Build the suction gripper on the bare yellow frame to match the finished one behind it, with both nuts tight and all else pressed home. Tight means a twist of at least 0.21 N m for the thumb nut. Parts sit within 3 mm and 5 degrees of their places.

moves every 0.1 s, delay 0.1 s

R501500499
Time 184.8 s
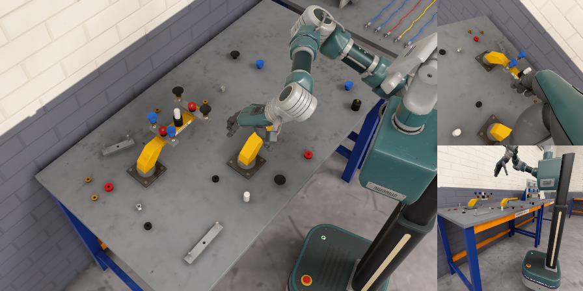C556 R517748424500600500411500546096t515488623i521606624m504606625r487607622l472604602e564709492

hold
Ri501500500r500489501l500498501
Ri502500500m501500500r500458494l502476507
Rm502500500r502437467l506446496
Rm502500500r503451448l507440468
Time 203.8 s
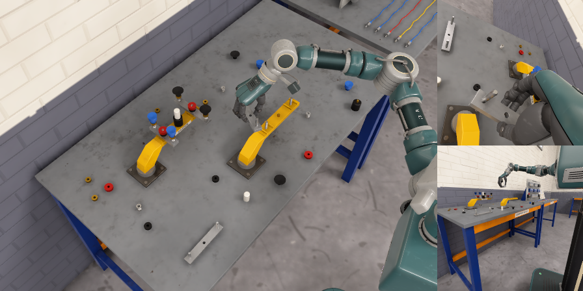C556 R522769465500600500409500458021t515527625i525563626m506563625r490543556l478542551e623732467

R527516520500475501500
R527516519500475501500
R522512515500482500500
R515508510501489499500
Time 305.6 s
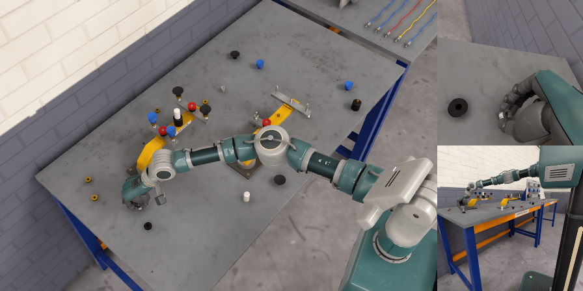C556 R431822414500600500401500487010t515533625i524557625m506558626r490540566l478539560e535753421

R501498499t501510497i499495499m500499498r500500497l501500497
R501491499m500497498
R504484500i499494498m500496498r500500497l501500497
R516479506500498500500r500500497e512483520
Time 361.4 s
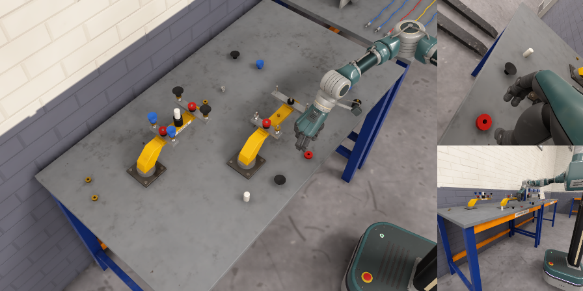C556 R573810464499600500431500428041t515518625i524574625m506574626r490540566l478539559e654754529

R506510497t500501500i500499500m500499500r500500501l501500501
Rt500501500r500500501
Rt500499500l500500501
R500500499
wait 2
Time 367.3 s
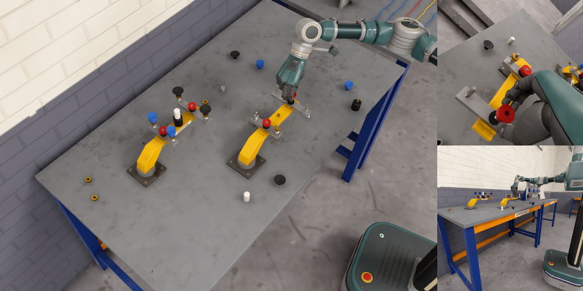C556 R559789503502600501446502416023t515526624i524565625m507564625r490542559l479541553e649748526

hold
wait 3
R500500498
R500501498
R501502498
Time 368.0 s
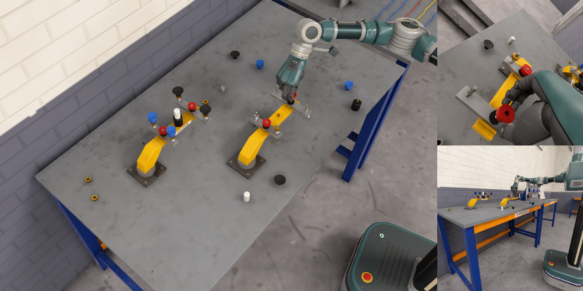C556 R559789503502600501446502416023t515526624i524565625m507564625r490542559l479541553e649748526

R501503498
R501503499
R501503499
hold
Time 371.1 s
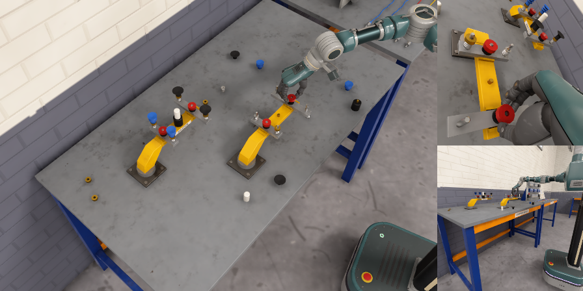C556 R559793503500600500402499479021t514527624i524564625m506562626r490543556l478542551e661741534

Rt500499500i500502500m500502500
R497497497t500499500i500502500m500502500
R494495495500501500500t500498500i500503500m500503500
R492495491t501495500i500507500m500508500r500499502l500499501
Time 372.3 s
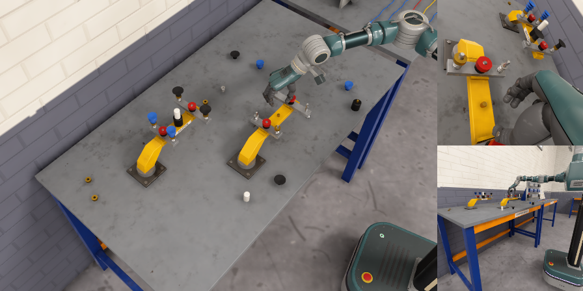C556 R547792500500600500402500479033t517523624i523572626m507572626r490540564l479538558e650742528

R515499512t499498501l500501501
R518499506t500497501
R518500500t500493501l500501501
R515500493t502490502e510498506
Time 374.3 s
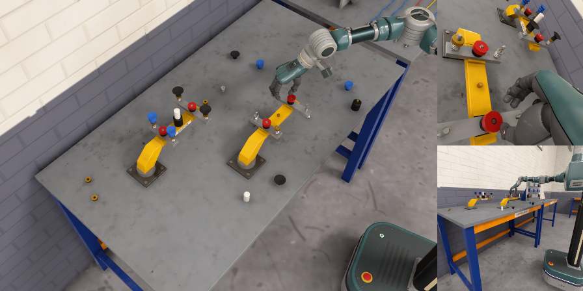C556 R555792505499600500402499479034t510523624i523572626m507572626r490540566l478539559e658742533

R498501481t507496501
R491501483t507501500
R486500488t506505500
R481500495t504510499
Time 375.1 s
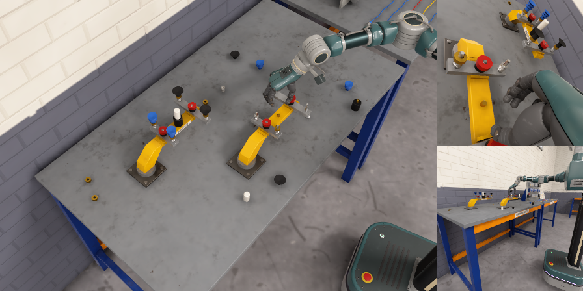C556 R547792500500600500402500479034t519523624i523572626m507572626r490540566l478539559e650743528

R514499511t497498500
R517498505t498496500
R518500500t499492501
R516500493t501490502
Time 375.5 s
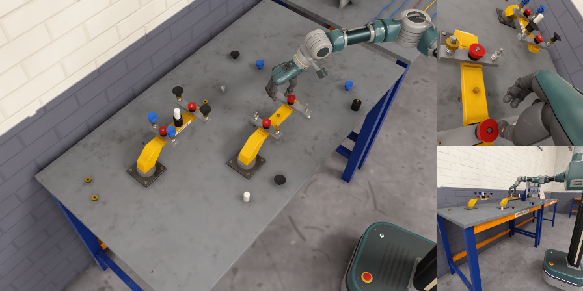C556 R551792505499600500402499479028t514529623i523572626m507572626r490540566l478539559e655743531

R512500487t503490502
R505500482t505493501
R498500481t507497500
R491500484t507501500
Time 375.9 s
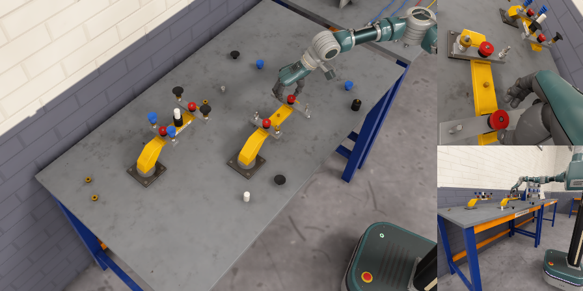C556 R556792503499600501402500479040t511517625i523572626m507572626r490540566l478539559e658743533

R486500488t506505500
R481500494t504510500
R478500500t500515499
R481500509t496517499
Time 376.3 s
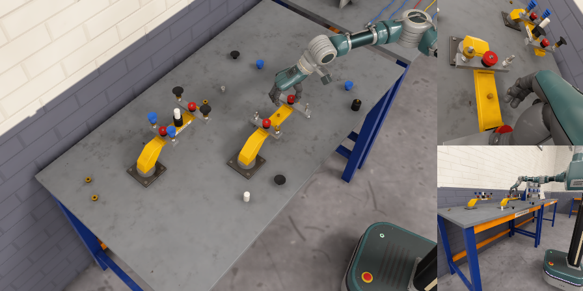C556 R552792498500600500402500479048t522509625i523572626m507572626r490540566l478539559e653743529

R489500516t494512498
R503499519t495503500
R514498518t497498500
R522499511t498496501
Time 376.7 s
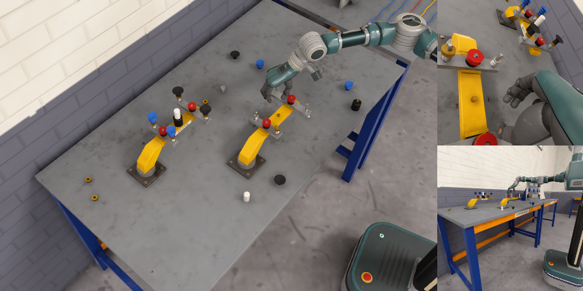C556 R547792504500600500402500479031t517526624i523572626m507572626r490540566l478539559e651744528

R525500501
R522500489
R517500482
R509500486
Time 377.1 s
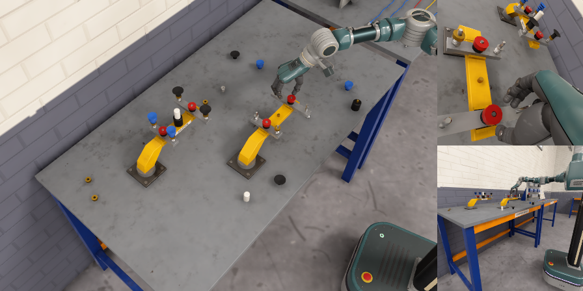C556 R557792505499600500402499479035t515522625i523572626m507572626r490540566l478539559e660745534

hold
R501499499
hold
R500499498
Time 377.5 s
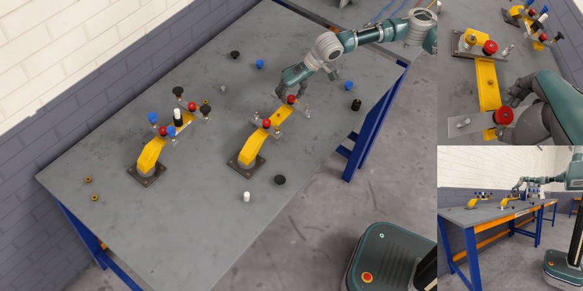C556 R559792503500600500402500479035t515522625i523572626m507572626r490540566l478539559e661745534

R497500498
R494500497
R493500492
R492500487
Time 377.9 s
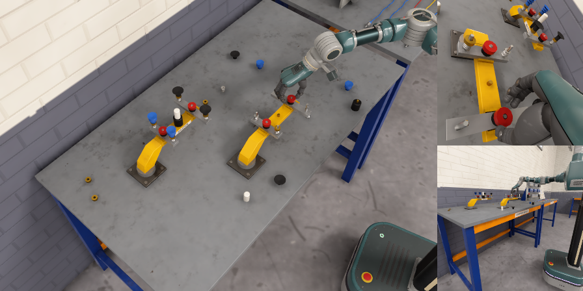C556 R557792502500600500402500479038t515519625i523572626m507572626r490540566l478539559e659745533

R489500486t501505499
R485500488t502509499
R480500494t501514499
R478500502t498518498
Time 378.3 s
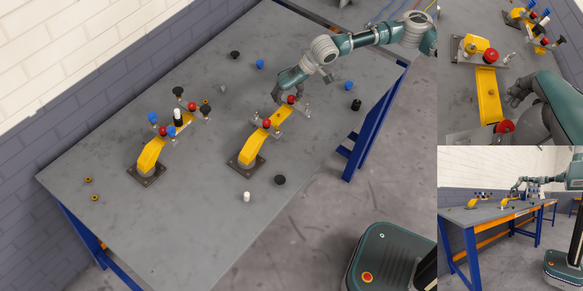C556 R553792498500600500402500479047t519510625i523572626m507572626r490540566l478539559e653745529

R484500511t494518498
R495500515t494507499
R507499514t499497501
R515498511t500494501
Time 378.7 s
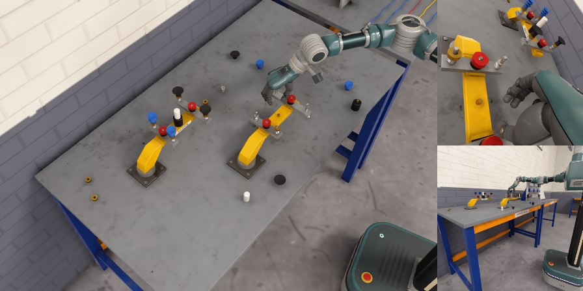C556 R547793501500600500402500479029t515528623i523572626m507572626r490540566l478539559e650746528

R518499505
R517500500t501494501
R515500493
R511500487t504492501
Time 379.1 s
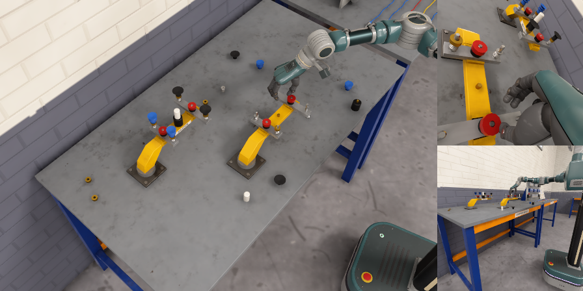C556 R554792505499600501402499479032t512525624i523572626m507572626r490540566l478539559e658746533

R505500483
R499500482t507498500
R492499483t507502500
R485499488t507506500
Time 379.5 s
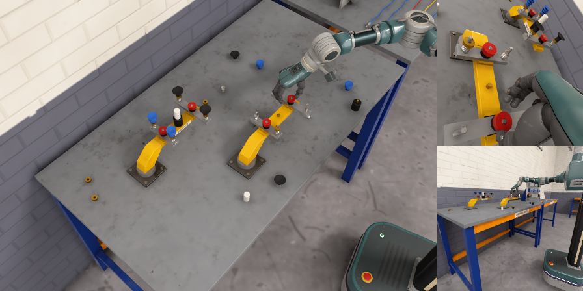C556 R556793500500600501402500479044t514513625i523572626m507572626r490540566l478539559e656746532

R480499495t504510499
R478500501t500514499
R482500509t495515499
R490500516t493509499
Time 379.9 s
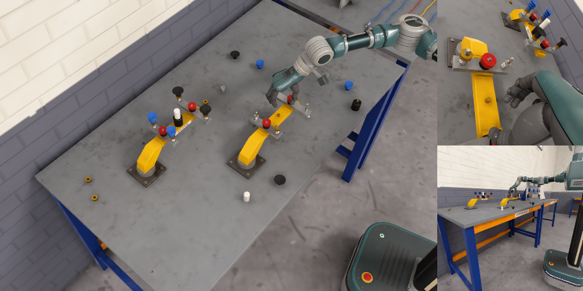C556 R548793499500600500402500479036t522521624i523572626m507572626r490540566l478539559e650747527

R503499519t495501500e504486505
R514498518t497497501e514486510
R522497511e518493513
R525500501t499497500e520500513
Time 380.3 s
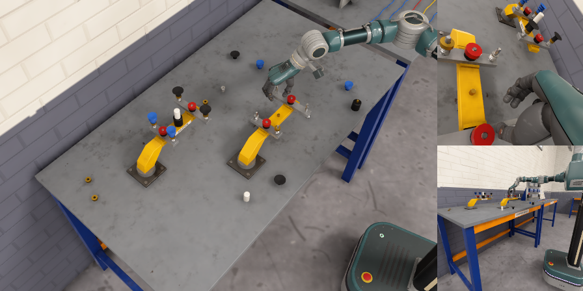C556 R549792506500600500402500479032t516524624i523572626m507572626r490540566l478539559e653743530

R522500490e517498510
R517500483500497500500
R510501485500483499500
R504502493500468499500
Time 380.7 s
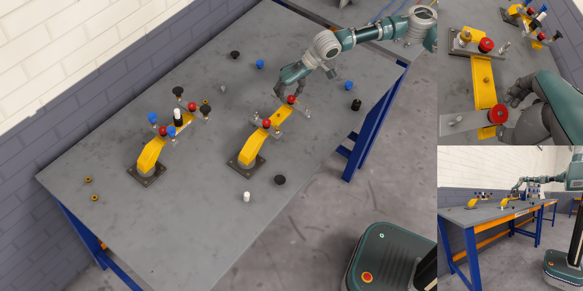C556 R559793503499600500403499475035t515522624i523572626m507572626r490540566l478539559e660743534

R500502497500464500500
R500501498499477500500
hold
R501499498500499500500
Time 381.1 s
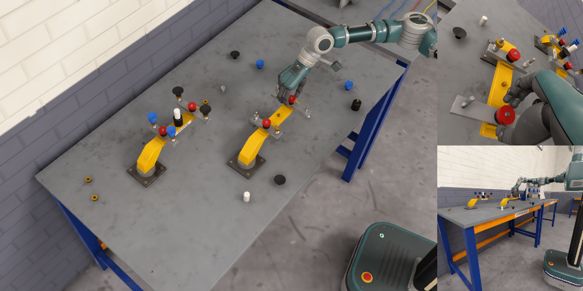C556 R559794502500600499420500439035t515521624i523572626m507572626r490540566l478539559e657748532

R501500499
R500500499501504500500
R500499500501519500500
R501497500500533500500
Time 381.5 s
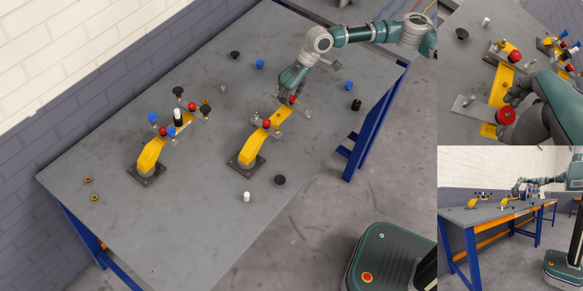C556 R559794502500600500419500441035t515521624i523572626m507572626r490540566l478539559e657748532

R501496499500535501500
R496497498500521501500
R492499496500507500500
R492500491
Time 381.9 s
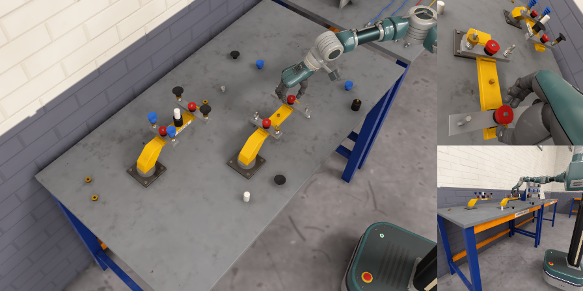C556 R558793503499600500402499479036t515521624i523572626m507572626r490540566l478539559e659743533

R492500487
R489500486t502506500
R484500489t503510500
R480500495t503515499
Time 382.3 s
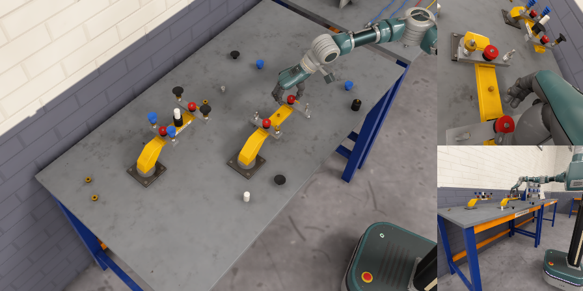C556 R555793499500600500402500479047t515510625i523572626m507572626r490540566l478539559e654743530

R478500503t499519498
R482500512t494519498
R493500518t493509499
R507499519t498498501
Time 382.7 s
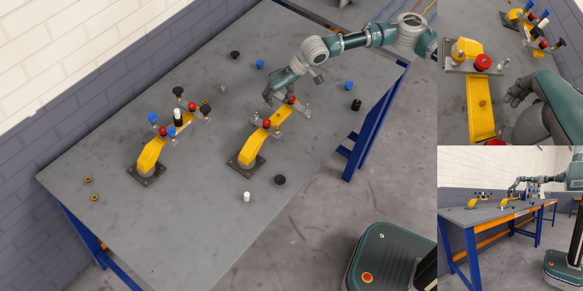C556 R547793500500600500402500479031t517526624i523572626m507572626r490540566l478539559e650744527

R517498517t499493501
R524499509
R525500499e520498513
R521500488e515496509
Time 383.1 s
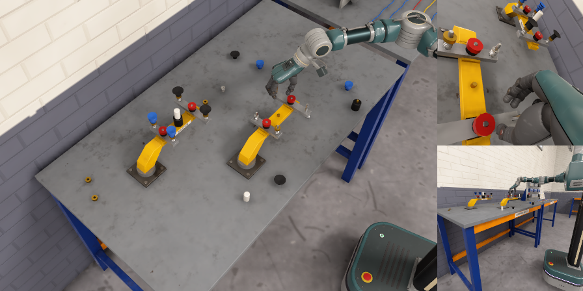C556 R554793507500600500402500479034t514523625i523572626m507572626r490540566l478539559e658744533

R515499483500495500500e508499505
R508501487500480499500e500507500
R503503494500466499500t501500500e492513495
R500502498500466500500
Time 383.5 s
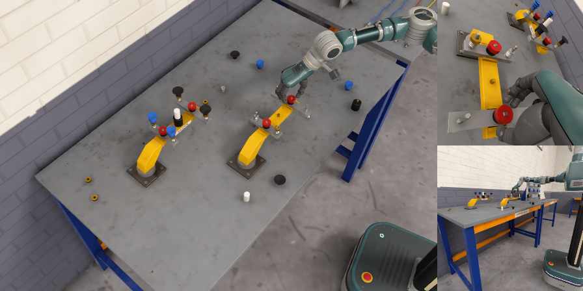C556 R559793503500600500408500461035t514522625i523572626m507572626r490540566l478539559e659746533

R500500498500480501500
hold
hold
hold
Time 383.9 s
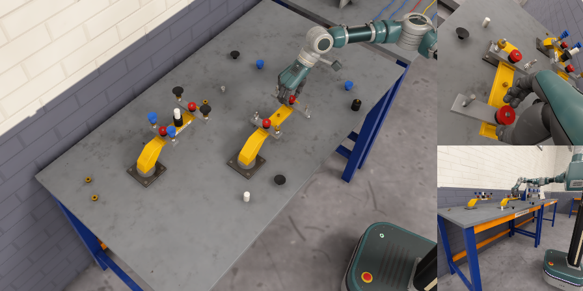C556 R559794502499600500421500439035t515522625i523572626m507572626r490540566l478539559e657748532

hold
R500500499500505499500t500502500i500498500m500497500
R501500499500510500500t500506500i500494500m500494500
R501500499500508500500m500494500
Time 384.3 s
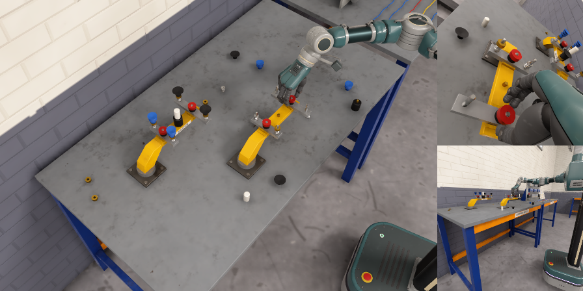C556 R559794502500600500419500441034t515523625i523572626m506571626r490540566l478539559e657748532

Rt500505500i500494500m500494500
Rt500499500i500494500m500494500
Rt500502499i500498499m500498499
Rt502518495i499493498m499493497r500501499l501500499
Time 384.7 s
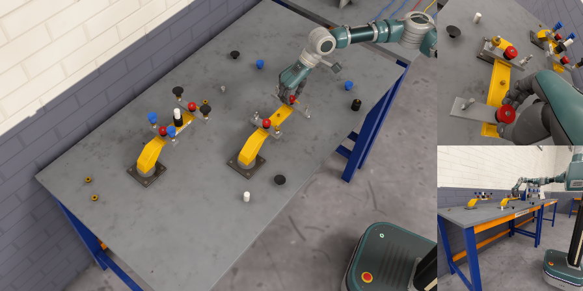C556 R559794503500600500415500447024t515526625i524565626m507565626r490540566l478539559e658747533

R501499499500502500500t504534487i498487495m499487493r500500497l501500497
R501499498500514500500t505541481i497481493m499482491
R500499498500527500500r500500497l501500497
R500499498500534500500i497480492m499482491r500500497
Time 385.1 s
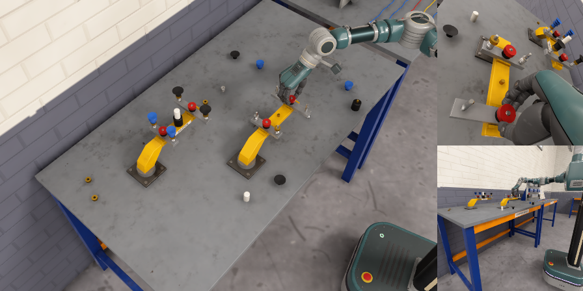C556 R559794503500600500409500459020t513529624i523564625m506563625r490540563l479539557e660745534

R500499498501535500500r500500497l500500498
R500499499501535500500t508538482m499481491r500500497l500500498
R500499499500533500500e494488496
R500498500500522501500t510539482r500501498l500501498
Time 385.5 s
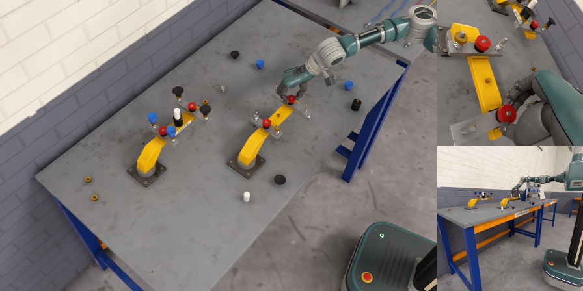C556 R559794502500600501400500502019t511529624i523564625m505563625r490540560l479540554e660742534

hold
R500498500500502500500
Rt513539482r499501498l500501499
R500499500500503500500
